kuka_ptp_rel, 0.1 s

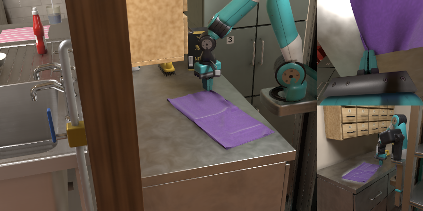R joints 23 10 133 0 37 -125, 515 -221 19, 0 1 -100, 98 21 0, 2. Torso joints 545. Camera 995 1170 690, -17 -87 -46, -97 22 -5

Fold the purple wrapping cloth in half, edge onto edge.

PTP_REL {A1 0.19, A2 -0.33, A3 0.51, A4 -0.03, A5 -0.18, A6 -0.18}
GRIP(11.6)
